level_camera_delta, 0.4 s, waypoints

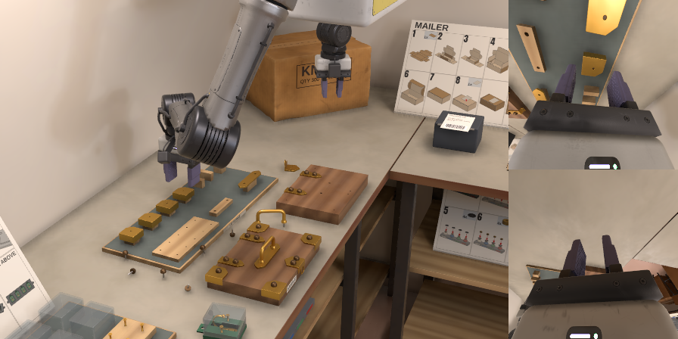R 214 701 1992, 0 100 0, 100 0 4, 30. L -179 774 1595, 0 100 -1, -89 0 45, 52. Base. Camera 1648, 0 43 90, 100 1 0

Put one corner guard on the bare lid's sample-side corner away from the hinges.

R500500500500500500500 L500527500500499500500 B500500500
